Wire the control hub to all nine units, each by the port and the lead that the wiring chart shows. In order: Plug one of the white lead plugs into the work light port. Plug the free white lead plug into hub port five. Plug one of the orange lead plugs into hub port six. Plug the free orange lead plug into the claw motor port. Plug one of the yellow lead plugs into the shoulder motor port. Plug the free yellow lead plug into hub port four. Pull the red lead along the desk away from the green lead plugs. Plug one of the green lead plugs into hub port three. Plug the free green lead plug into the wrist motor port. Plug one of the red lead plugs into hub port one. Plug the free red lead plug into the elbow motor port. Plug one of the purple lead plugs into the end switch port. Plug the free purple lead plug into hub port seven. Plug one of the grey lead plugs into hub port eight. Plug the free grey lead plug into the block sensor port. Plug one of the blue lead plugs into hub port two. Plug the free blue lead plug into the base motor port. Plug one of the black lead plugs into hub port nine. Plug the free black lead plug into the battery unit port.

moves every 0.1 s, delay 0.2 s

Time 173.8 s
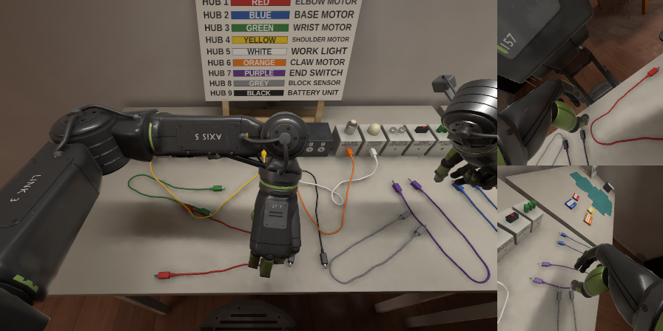C552 R609604324500600504600500500022t515528625i524566626m506565626r490541566l479539560e633540265 L507611289496600500508500600022t515472624i524434626m506434625r490460566l479461559e445568316 E500552

B500444500
B500446500
B500450500
B500454500
B500459500
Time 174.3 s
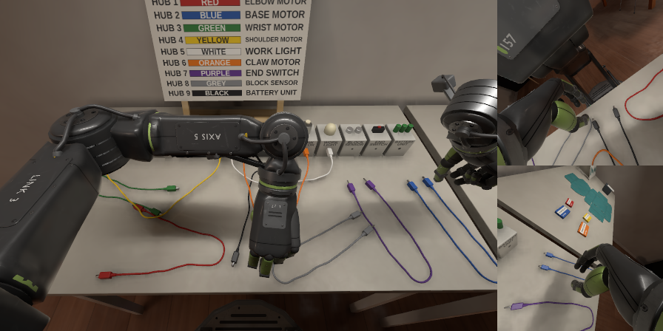C552 R608604324499600504600501500022t515528625i524566626m506565626r490541566l479539560e632540265 L506611289496600500508500600022t515472624i524434626m506434625r490460566l479461559e443568316 E500552

B500465500
B500472500
B500480500
B500488500
hold
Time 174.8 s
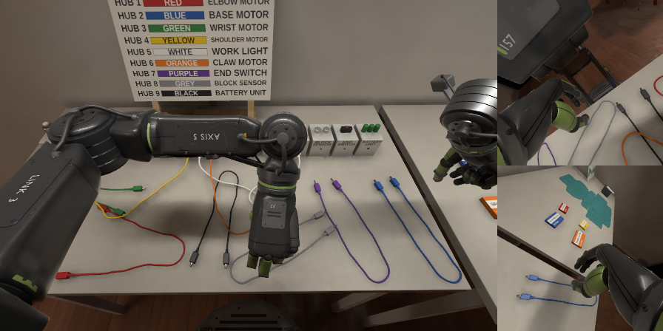C552 R607604324499600504600501500022t515528625i524566626m506565626r490541566l479539560e629540265 L505611289495600500508500600022t515472624i524434626m506434625r490460566l479461559e440569316 E500552

hold
hold
hold
hold
L493500503500501500500
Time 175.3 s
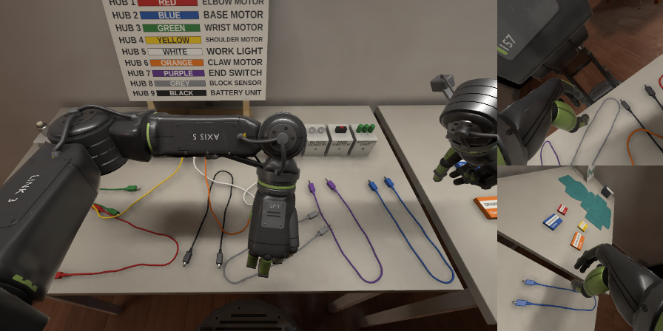C552 R608604324500600504600500500022t515528625i524566626m506565626r490541566l479539560e630540265 L506611289496600500508500600022t515472624i524434626m506434625r490460566l479461559e441569316 E500552

L483500508500503500500
L473500513500511500500e485493500
L467500516500520500500e486482501
R498498499 L463501519500528500500e488470502
L461501521501533500500e491460502
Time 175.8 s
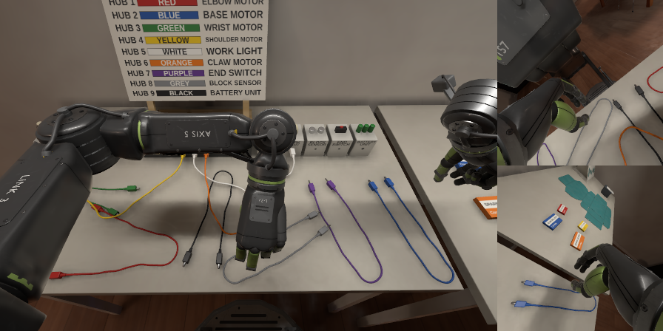C552 R608604324499600504600501500022t515528625i524566626m506565626r490541566l479539560e629540265 L498612294496600501520500598022t515472624i524434626m506434625r490460566l479461559e434565316 E500552

L461501520500536500500e494458500
L462500520500537500500e494452497
L463501520500538500500e497452495
L463502519500538501500e495458492
L465500518500538500500e490469491
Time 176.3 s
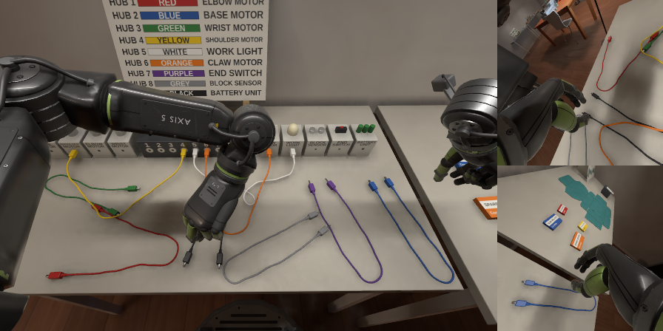C552 R608604324499600504600501500022t515528625i524566626m506565626r490541566l479539560e629540265 L477613306498600503575499566022t515472624i524434626m506434625r490460566l479461559e430541315 E500552

L466500517500538500500e481481490
L466500517500538500500
L467501517500538500500
L467500518501538500500
L467500518501538500500
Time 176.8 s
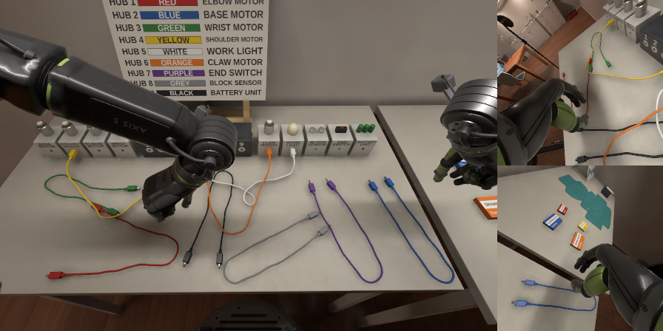C552 R608604324499600504600501500022t515528625i524566626m506565626r490541566l479539560e629540265 L459613316500600503600500500022t515472624i524434626m506434625r490460566l479461559e417531309 E500552

L467501517501538500500
L467501518501538499500e441515460
L466501519501538499500e432533447
L464502520501538500500e437538437
L463504520501536500500e450533434
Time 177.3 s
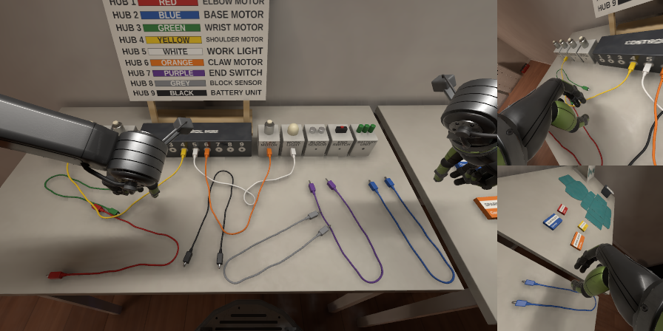C552 R608604324499600504600501500022t515528625i524566626m506565626r490541566l479539560e630540265 L439615327503600501570499429022t515472624i524434626m506434625r490460566l479461559e387537289 E500552

L464507520501533500500e466527441
L468512518502530500500e477522451
L473517515502526499500e487518466
L481520510502519499500
L489521506501513499500
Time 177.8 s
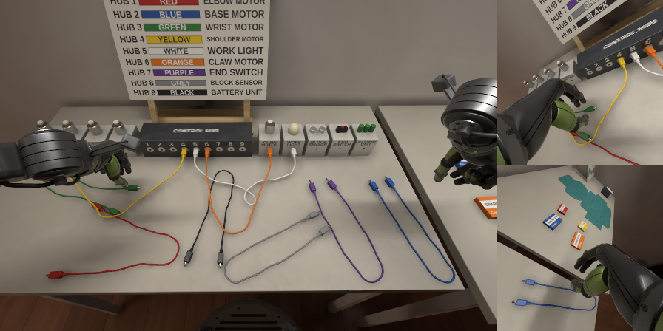C552 R608603325499600504600501500022t515528625i524566626m506565626r490541566l479539560e630540265 L421620337503600499517499401022t515472624i524434626m506434625r490460566l479461559e371550262 E500552

L495517503501507500500
L498512501501502500500
L500506499
hold
hold
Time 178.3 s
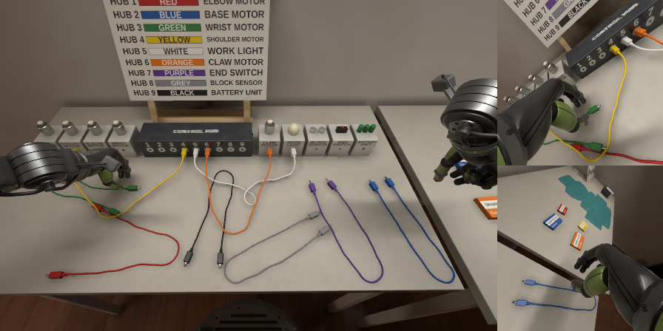C552 R608604324500600504600500500022t515528625i524566626m506565626r490541566l479539560e630540265 L418629339503600500504500400022t515472624i524434626m506434625r490460566l479461559e371552261 E500552

hold
L502504499
L504509499500501500500
L504513500
L503513500500501500500
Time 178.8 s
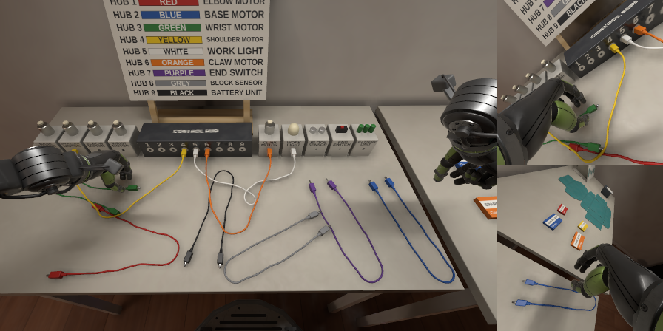C552 R608604325500600504600500500022t515528625i524566626m506565626r490541566l479539560e630540265 L419631339503600500504500400022t515472624i524434626m506434625r490460566l479461559e371552262 E500552

L502511499
L501507498
L500503499
hold
hold
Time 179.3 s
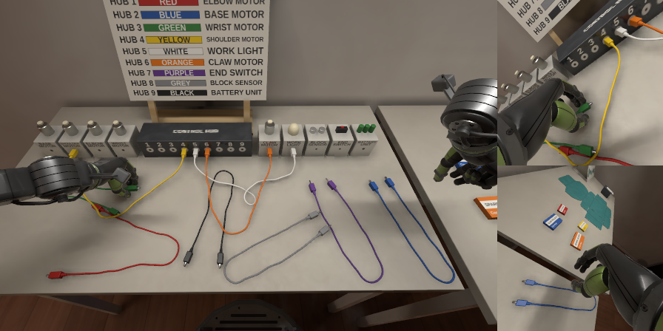C552 R608604325500600504600500500022t515528625i524566626m506565626r490541566l479539560e630540265 L420636339503600500503500400022t515472624i524435626m506435625r490460566l479461559e372554265 E500552

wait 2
L499500499t500496500i500506500m500504500
L498500500
Li500506499m500505500
R500499499 Lt500497500i500507499m500505500
Lt500497500m500504500
Lt500496500i499505500m500504500
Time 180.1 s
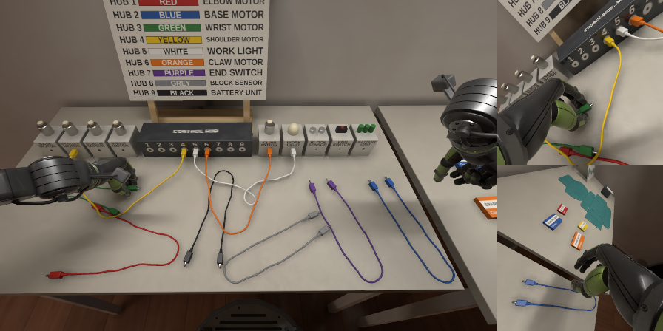C552 R608604324500600504600500500022t515528625i524566626m506565626r490541566l479539560e630540265 L419636339503600500503500400013t515468624i524441625m506440625r490460566l479461559e372554265 E500552

Lt500501500i499499500m500504500
Lt500499500i499501500m501500500
Lt501488497i499506498m500504498r500500499l500500499
Lt502477492i498512496m499508496r500500497l500500497
Lt503471488i497514494m499512494
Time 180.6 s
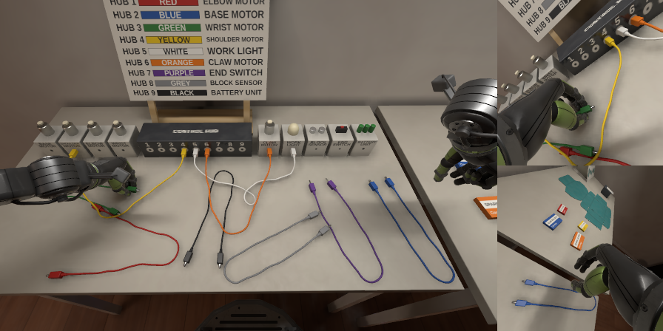C552 R608604324500600504600500500022t515528625i524566626m506565626r490541566l479539560e630540265 L419636339503600500503500400010t515468625i524443626m507443625r490460566l479461559e372554265 E500552

L500499499t503472488i497515494m499513494r500500497l501500497
L498495499r500500497
L496489499t503472488l501499498
L493481499500500499500i495515494m499513493r500500497l500499498
L491476499500499499500
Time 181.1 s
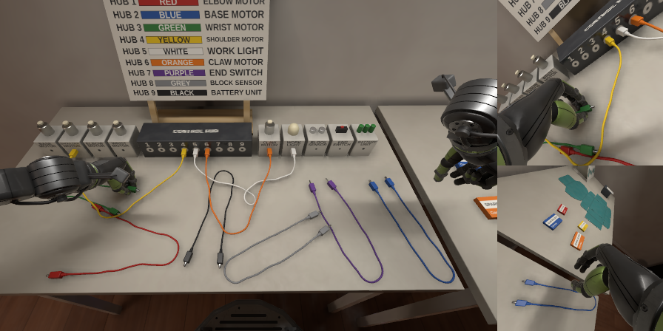C552 R608604324500600504600500500022t515528625i524566626m506565626r490541566l479539560e630540265 L418634339503600500503500400006t515465624i525445626m507444625r490460561l479460555e371553263 E500552

L488471499500497497500i496516494r500499497l500500498
L486466499501495494500t503474490i498515494m498512494l500499498
L484461499501493492500t502479492i498512495m498510495r500499498
L482457499501492491500i497512495r500499498l500499499
L480454499501491489500t503477492i497513495m499511495
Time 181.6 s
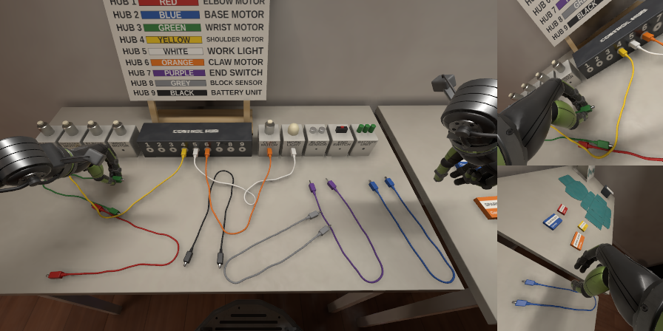C552 R608604324500600504600500500022t515528625i524566626m506565626r490541566l479539560e630540265 L413620339510599501509500400006t515465624i525445626m507444625r490459558l478459552e368553251 E500552

L480452498502490487500i497513495r500499499
L481451498503488487500t503474490i496514494m499512494r500498499
L482450498504487487500t503472488i495515494m498513493
L484450498504488486500t504470487i495516493m498515492
L485450498505488485500
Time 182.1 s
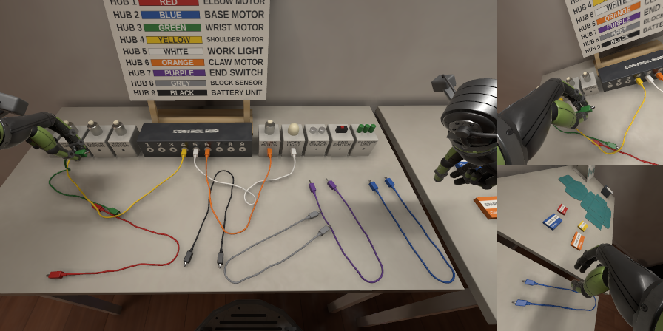C552 R608604325500600504600500500022t515528625i524566626m506565626r490541566l479539560e630540265 L403594339531594510528500404006t515465625i525445626m507444625r490457556l478458551e368555238 E500552

L486450498506487485500i497517493
L487450497507486486500m499514493
L489450497508486486500
L490450497509486486500
L491450497509487487500e501504501
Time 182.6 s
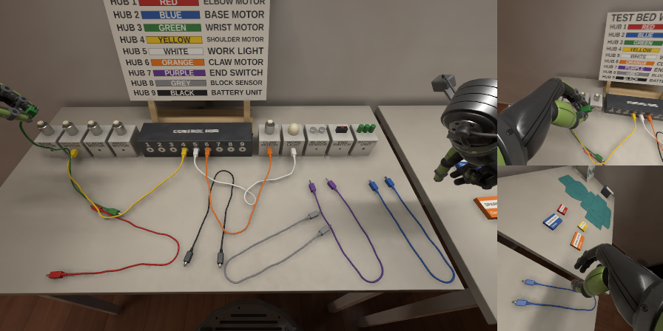C552 R608604325500600504600500500022t515528625i524566626m506565626r490541566l479539560e630540265 L395563338553578533554500416005t514465625i525445626m504445625r490457556l478458551e368557233 E500552

L491450497510487488500
L491450498511487489500
L492451498511487489500
L493450497511487490500
L492450497511488491500
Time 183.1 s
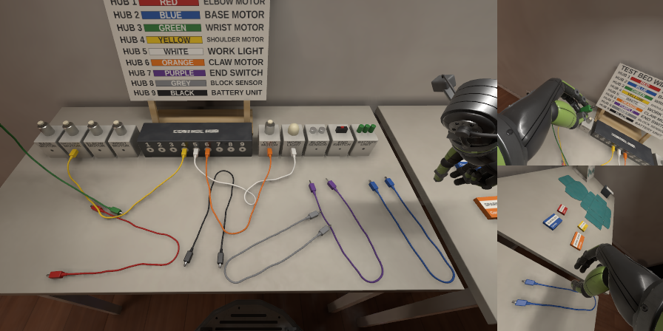C552 R608604325500600504600500500022t515528625i524566626m506565626r490541566l479539560e630540265 L390535338556556561573500432005t515466625i526445626m503446625r490457556l478458551e368557234 E500552

L492450498511489492500
L493451498510490492500
L493450498510490494500
L493450499509491495500
L494453499507494496500
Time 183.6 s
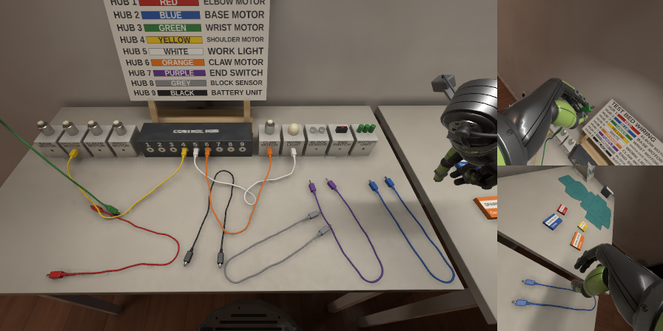C552 R608604325500600504600500500022t515528625i524566626m506565626r490541566l479539560e630540265 L386510338550536579585499447005t515466625i526445626m503446625r490457556l478458551e368551241 E500552

L495456499505496498500
L496460499e505475517
L497463499e506474515
L498467499e506477512
L499472499
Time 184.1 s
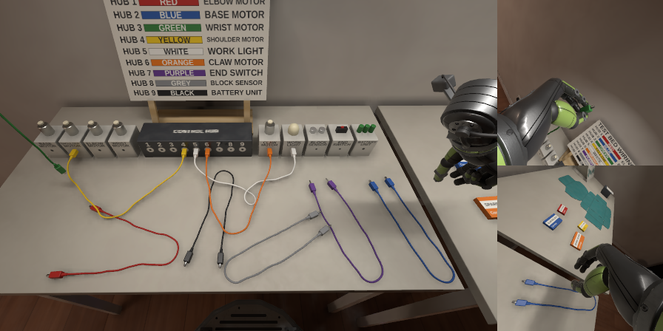C552 R608604324500600504600500500022t515528625i524566626m506565626r490541566l479539560e630540265 L382486338544526586589500454005t515466625i526445626m503446625r490457556l478458551e370538250 E500552

L500476499
L500480499
L500484499
L501488499
L501493499
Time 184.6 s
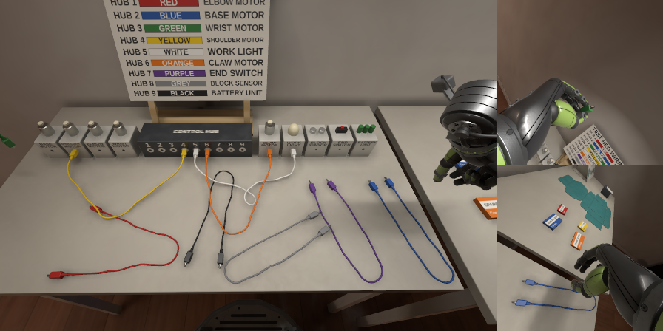C552 R608604324500600504600500500022t515528625i524566626m506565626r490541566l479539560e630540265 L381473338544526586589500454005t515466625i526445626m503446625r490457556l478458551e373530255 E500552

hold
hold
hold
hold
hold
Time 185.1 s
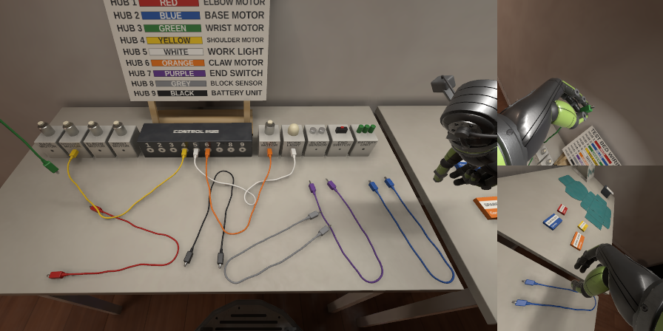C552 R608604324500600504600500500022t515528625i524566626m506565626r490541566l479539560e630540265 L381471338544526586589500454005t515466625i526445626m503446625r490457556l478458551e373529255 E500552

hold
L501499499
hold
hold
hold
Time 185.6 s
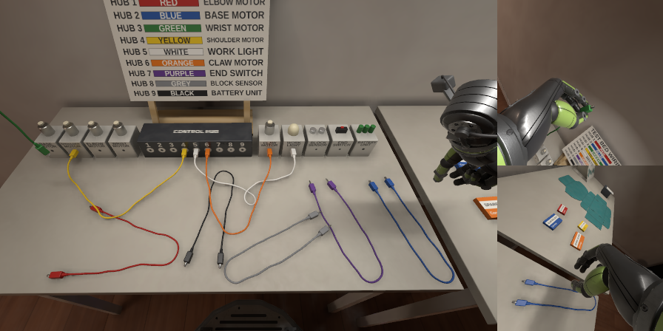C552 R608604324500600504600500500022t515528625i524566626m506565626r490541566l479539560e630540265 L381471338544526586589500455005t515466625i526445626m503446625r490457556l478458551e373529255 E500552

hold
hold
hold
hold
hold
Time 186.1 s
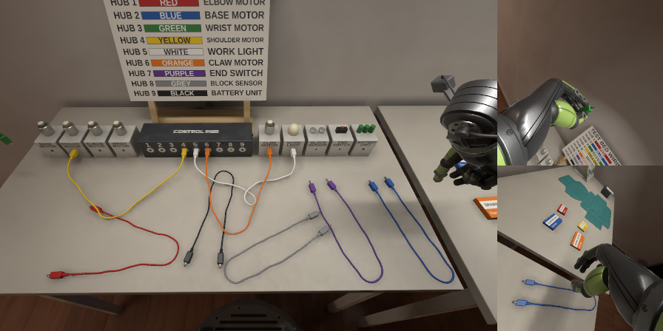C552 R608604324500600504600500500022t515528625i524566626m506565626r490541566l479539560e630540265 L381471338544526586589500455005t515466625i526445626m503446625r490457556l478458551e373529255 E500552

hold
hold
hold
hold
hold
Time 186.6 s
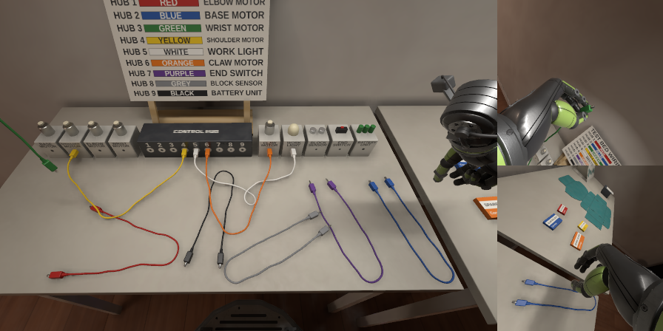C552 R608604324500600504600500500022t515528625i524566626m506565626r490541566l479539560e630540265 L381471338544526586589500455005t515466625i526445626m503446625r490457556l478458551e373529255 E500552

hold
hold
hold
hold
hold
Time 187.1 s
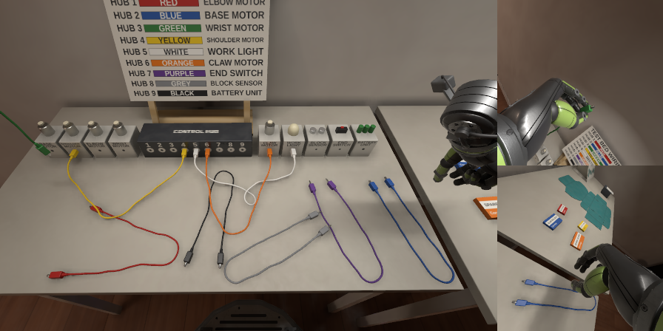C552 R608604324500600504600500500022t515528625i524566626m506565626r490541566l479539560e630540265 L381471338544526586589500455005t515466625i526445626m503446625r490457556l478458551e373529255 E500552

hold
hold
hold
hold
hold
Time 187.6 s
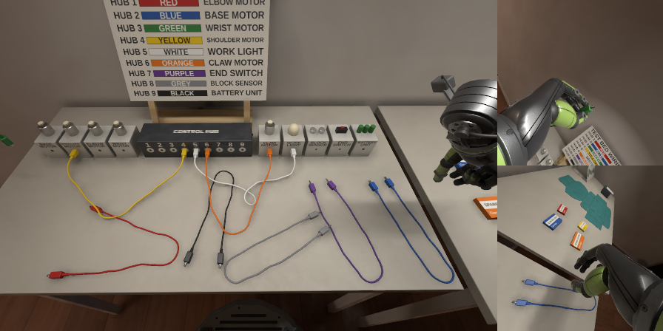C552 R608604324500600504600500500022t515528625i524566626m506565626r490541566l479539560e630540265 L381471338544526586589500455005t515466625i526445626m503446625r490457556l478458551e373529255 E500552

hold
hold
hold
hold
hold
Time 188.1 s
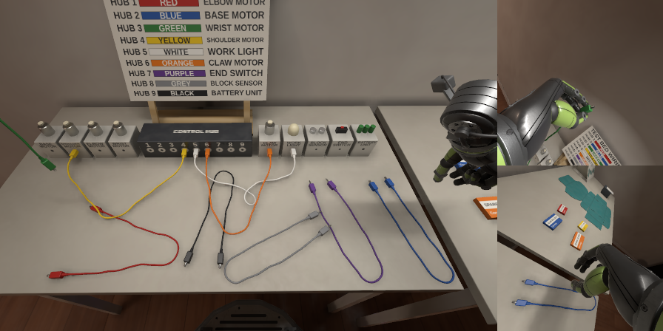C552 R608604324500600504600500500022t515528625i524566626m506565626r490541566l479539560e630540265 L381471338544526586589500455005t515466625i526445626m503446625r490457556l478458551e373529255 E500552

hold
hold
hold
hold
hold
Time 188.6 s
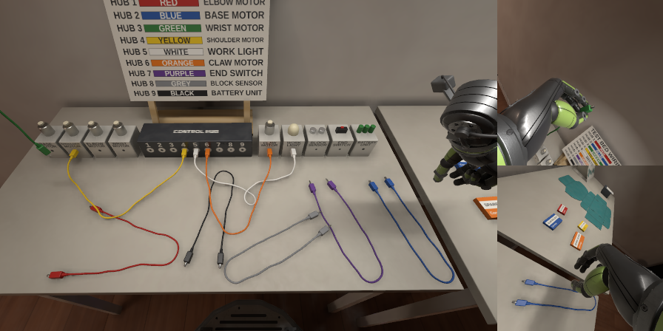C552 R608604324500600504600500500022t515528625i524566626m506565626r490541566l479539560e630540265 L381471338544526586589500455005t515466625i526445626m503446625r490457556l478458551e373529255 E500552

hold
hold
hold
hold
hold
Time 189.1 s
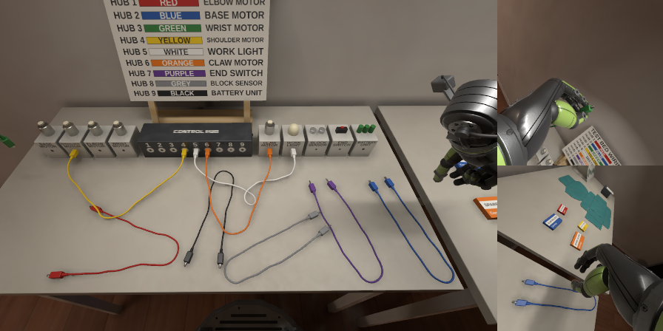C552 R608604324500600504600500500022t515528625i524566626m506565626r490541566l479539560e630540265 L381471338544526586589500455005t515466625i526445626m503446625r490457556l478458551e373529255 E500552

hold
hold
hold
hold
hold
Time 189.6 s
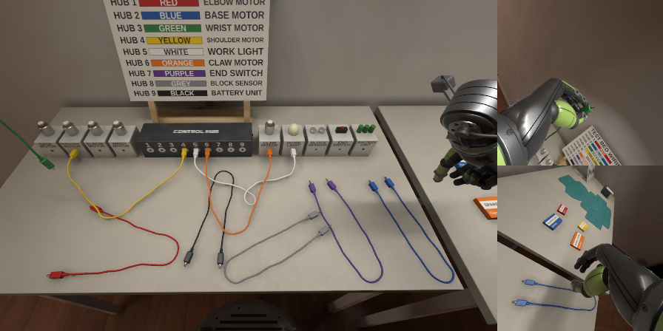C552 R608604324500600504600500500022t515528625i524566626m506565626r490541566l479539560e630540265 L381471338544526586589500455005t515466625i526445626m503446625r490457556l478458551e373529255 E500552

hold
hold
hold
hold
hold
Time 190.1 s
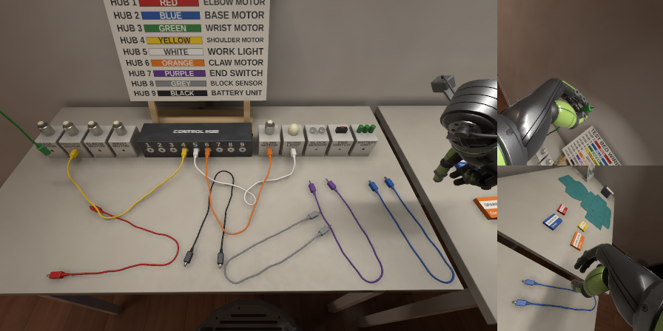C552 R608604324500600504600500500022t515528625i524566626m506565626r490541566l479539560e630540265 L381471338544526586589500455005t515466625i526445626m503446625r490457556l478458551e373529255 E500552

hold
hold
hold
hold
hold
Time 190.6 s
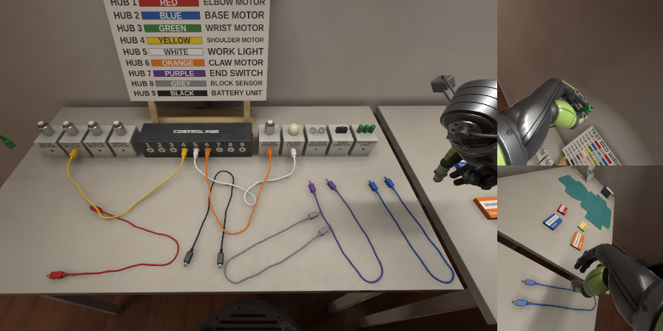C552 R608604324500600504600500500022t515528625i524566626m506565626r490541566l479539560e630540265 L381471338544526586589500455005t515466625i526445626m503446625r490457556l478458551e373529255 E500552

hold
hold
hold
hold
hold
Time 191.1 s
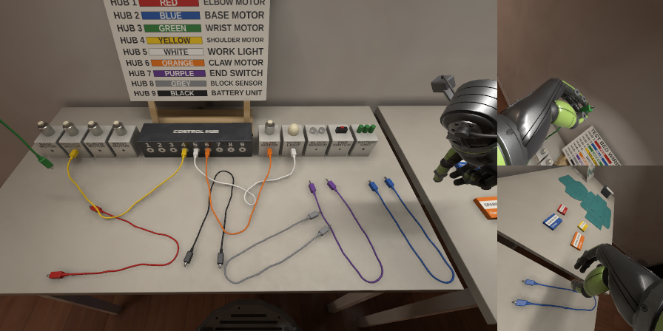C552 R608604324500600504600500500022t515528625i524566626m506565626r490541566l479539560e630540265 L381471338544526586589500455005t515466625i526445626m503446625r490457556l478458551e373529255 E500552

hold
hold
hold
hold
hold
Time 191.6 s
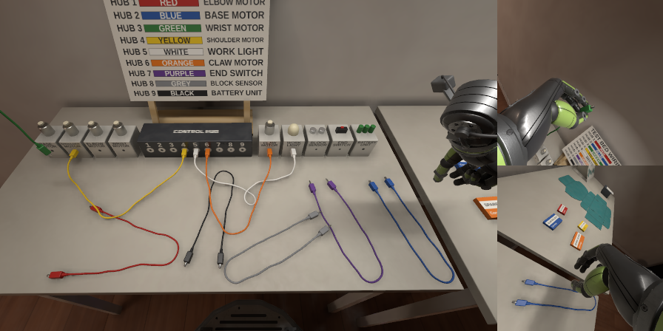C552 R608604324500600504600500500022t515528625i524566626m506565626r490541566l479539560e630540265 L381471338544526586589500455005t515466625i526445626m503446625r490457556l478458551e373529255 E500552

hold
hold
hold
hold
hold
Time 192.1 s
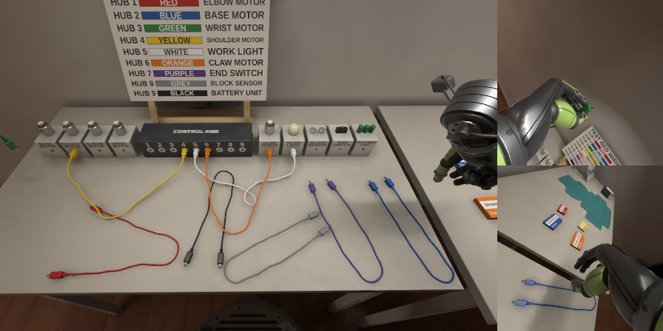C552 R608604324500600504600500500022t515528625i524566626m506565626r490541566l479539560e630540265 L381471338544526586589500455005t515466625i526445626m503446625r490457556l478458551e373529255 E500552

hold
hold
hold
hold
hold
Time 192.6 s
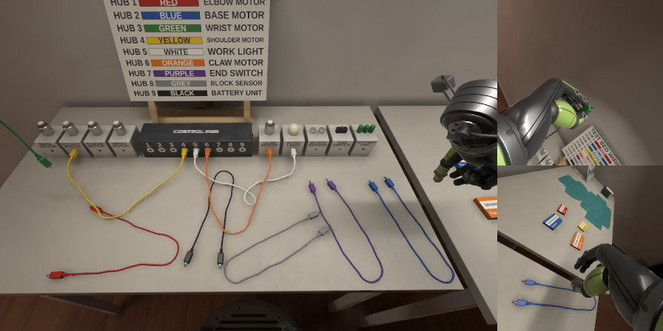C552 R608604324500600504600500500022t515528625i524566626m506565626r490541566l479539560e630540265 L381471338544526586589500455005t515466625i526445626m503446625r490457556l478458551e373529255 E500552

L500502494
L499505488
L497508483
L496511479
L496513474
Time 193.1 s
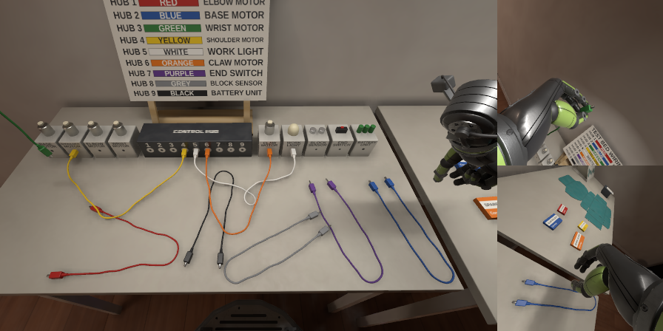C552 R608604324500600504600500500022t515528625i524566626m506565626r490541566l479539560e630540265 L381473335544526586589500455005t515466625i526445626m503446625r490457556l478458551e372532253 E500552

L495516470
L495521467
L496527466
L499535471
L503542478499500500500
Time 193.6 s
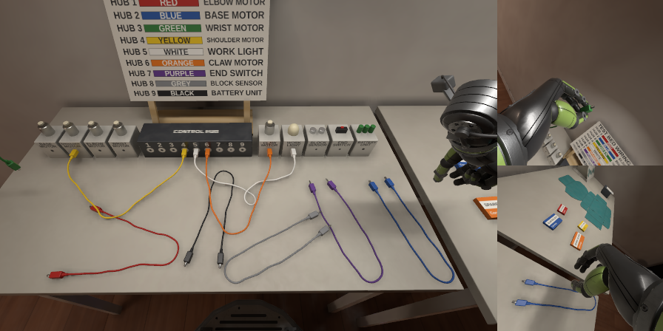C552 R608604325500600504600500500022t515528625i524566626m506565626r490541566l479539560e630540265 L378483319544525586589500455005t515466625i526445626m503446625r490457556l478458551e368545243 E500552

L507545490496499502500
L512546501493498503500e502526485
L515546508491498504500e502520490
L516545512490498505500e502513491
L517544513489497505500e501508492
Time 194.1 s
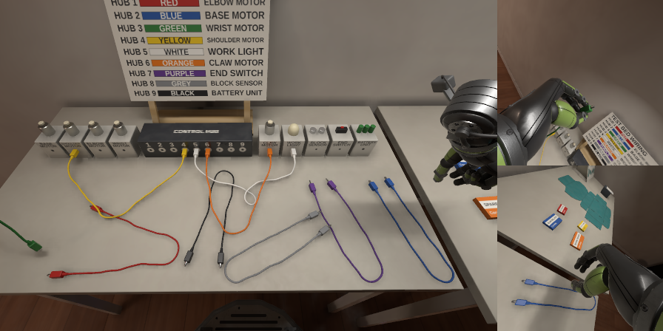C552 R608604325500600504600500500022t515528625i524566626m506565626r490541566l479539560e630540266 L382510313540534585591500458005t515466625i526445626m503446625r490457556l478458551e368562232 E500552

L518544513489496505500e501503496
L519543514488496505500
L520543514488496505500
L522542515487496505500
L523541516486496505500
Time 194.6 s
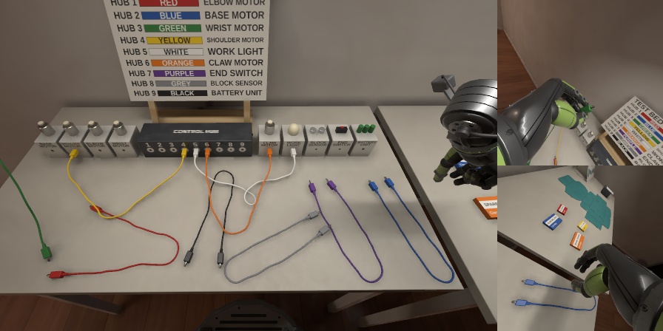C552 R608604325500600504600500500022t515528625i524566626m506565626r490541566l479539560e630540266 L392535321530555578593500464005t515466625i526445626m503446625r490457556l478458551e368562230 E500552

L523540517486496505500
L524540517486496504500
L525540516486496504500
L526540515486495504500
L527539514486495504500
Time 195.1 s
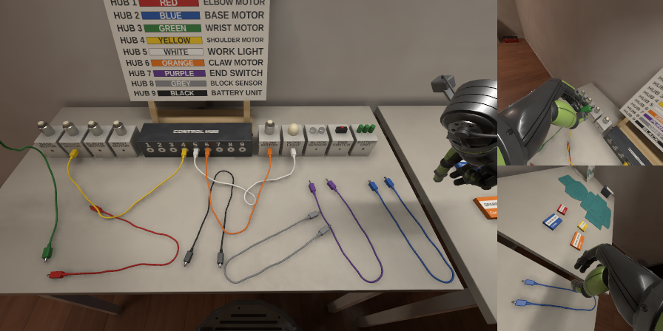C552 R608604325500600504600500500022t515528625i524566626m506565626r490541566l479539560e630540265 L403557329520574565596500471005t515466625i526445626m503446625r490457556l478458551e368550244 E500552

L529539512486496504500e514477551
L531538510486496503500e519478552
L532536508486496503500
L535535505487496503500
L536535502488496502500e534485550
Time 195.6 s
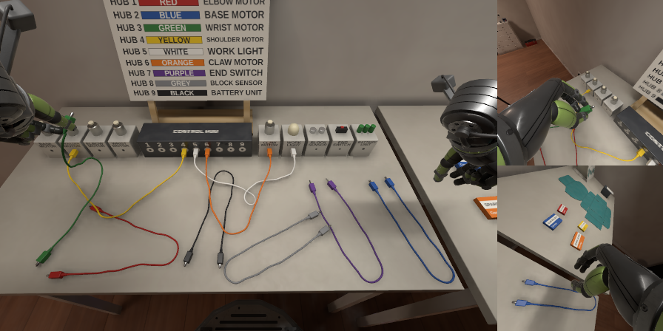C552 R608604324500600504600500500022t515528625i524566626m506565626r490541566l479539560e630540265 L419579335509589544598500479005t515466625i526445626m503446625r490457556l478458551e376539273 E500552

L534534501488497502500e537481544
L531533500489497501500e538484538
L526534500491497501500e534493532
L520533501492497501500e529503527
L516531501493498500500
